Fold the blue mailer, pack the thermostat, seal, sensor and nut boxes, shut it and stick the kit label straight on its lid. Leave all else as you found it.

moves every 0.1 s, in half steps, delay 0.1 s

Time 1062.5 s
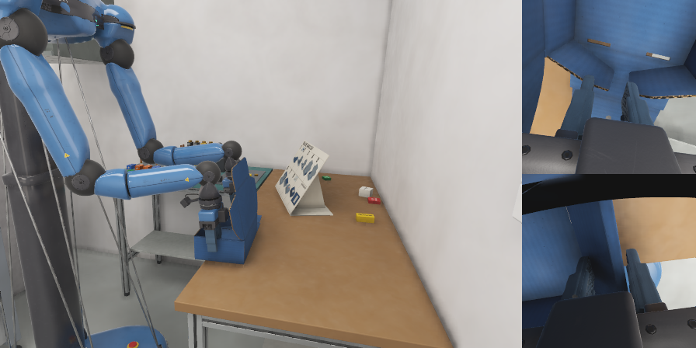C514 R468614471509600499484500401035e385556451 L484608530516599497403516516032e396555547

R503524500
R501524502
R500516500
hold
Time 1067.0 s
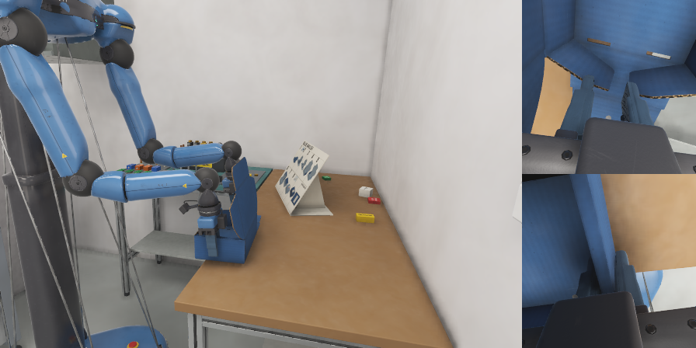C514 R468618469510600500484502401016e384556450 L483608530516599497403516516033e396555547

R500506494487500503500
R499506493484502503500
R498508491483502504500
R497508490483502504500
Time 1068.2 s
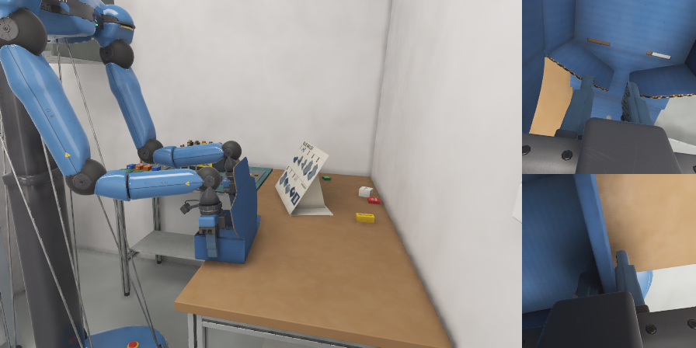C514 R468619468509599492485494401017e386555452 L483608530516599497403517516033e396555547

hold
R503502503490500503517
R504506505489500502500
R504508505493500501500
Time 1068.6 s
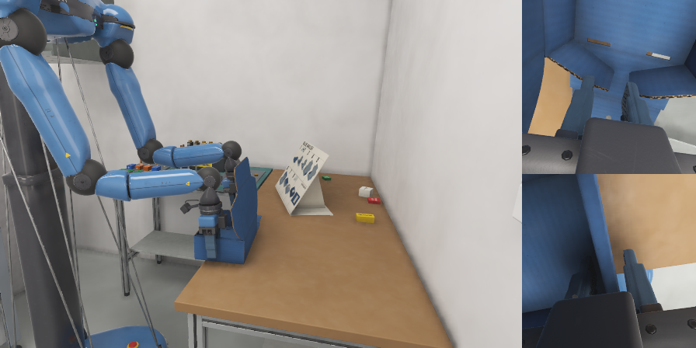C514 R467619468508599491484493402032e386555452 L483608530516599497403516516032e396555547

R501510502496502501500
R502510499
R500508497
hold
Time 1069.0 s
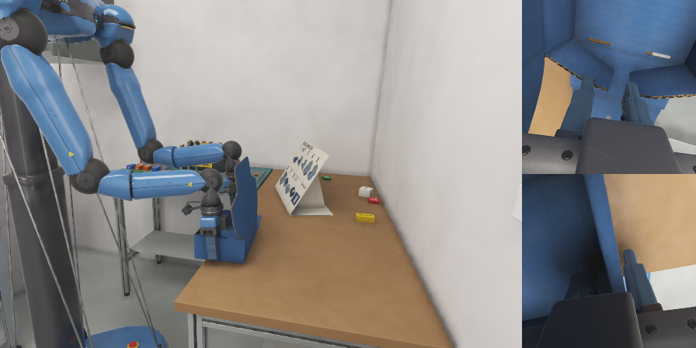C514 R468621469507599489484490402032e387555453 L483608530516599497403516516033e396555547

hold
hold
R501500502500500500493
R503502500
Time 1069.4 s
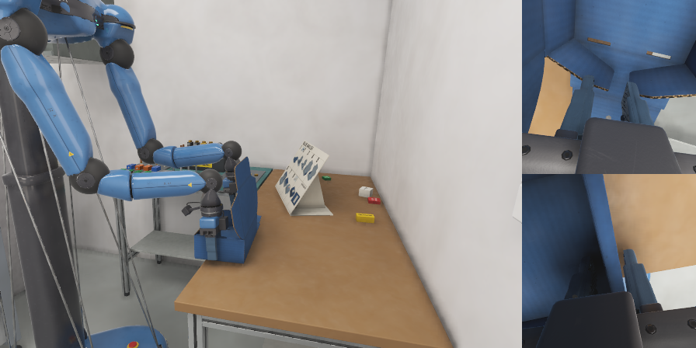C514 R468621469507599489484490402032e387555453 L483608530516599497403516516033e396555547

hold
hold
hold
hold
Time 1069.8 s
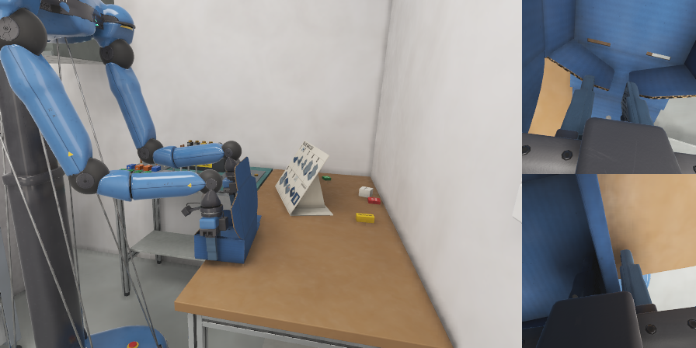C514 R468621468507599489484491402026e387555453 L483608530516599498403516516032e396555547

R501500502498500501493
R502502499
R503502500498500501490
R502502499498500501490
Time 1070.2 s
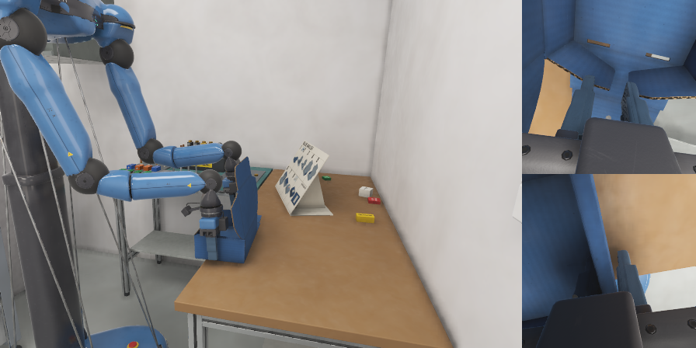C514 R468621468507599489484491402018e387555453 L483608530516599498403516516032e396555547

R500504500497500500484
R500504497
hold
hold
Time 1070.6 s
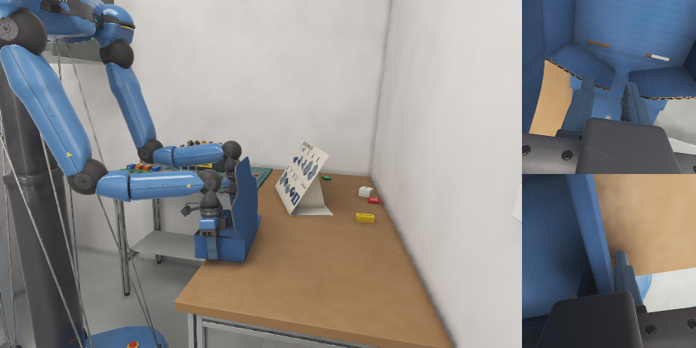C514 R468621468508599492485493401015e386555452 L483608530516599498403516516032e396555547

hold
hold
R500504497496502501507
R500504497500502500500
R500506497503502500500
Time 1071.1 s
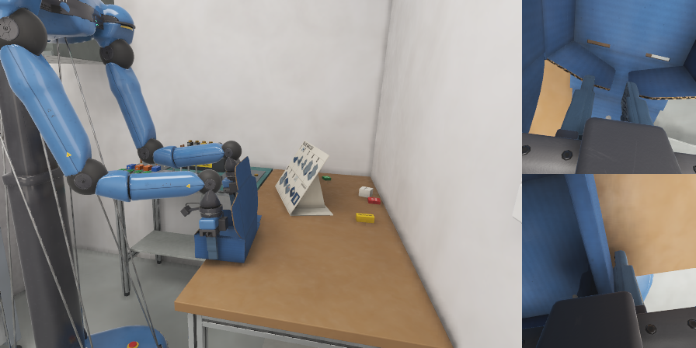C514 R468621468508599493484494401014e386555452 L483608530516599497403516516032e396555547

R499506496500502500500
R500504500
R500504500500500500500
R502504499
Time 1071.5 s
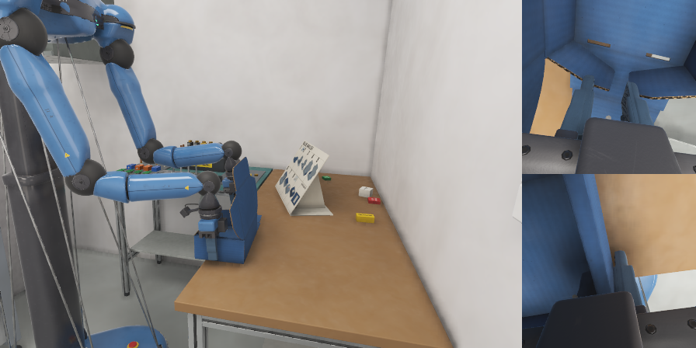C514 R467622468508600495484497401014e386555451 L483608530516599497403516516032e396555547

hold
hold
R500502500498500501516
R501498502
R501486502500500500500
